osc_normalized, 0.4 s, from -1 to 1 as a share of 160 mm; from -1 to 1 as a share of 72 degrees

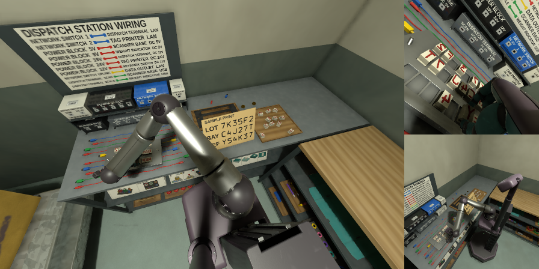R 425 383 49, 11 -17 -98, 99 -10 12, 13, tips 16 27 124, 16 64 126, 6 45 63, -10 43 56, -22 42 50. Base. Camera 10 133 771, 54 -18 -82, -32 -95 0

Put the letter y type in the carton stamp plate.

[-0.025, 0.032, -0.029, 0.013, 0.007, 0.000, 1.00, 0.000, 0.000, 0.000, 0.000, 0.000, 0.000, 0.000, 0.000, 0.000, 0.000, 0.000, 0.000, 0.000, 0.000, 0.000, 0.000, 0.000, 0.000]
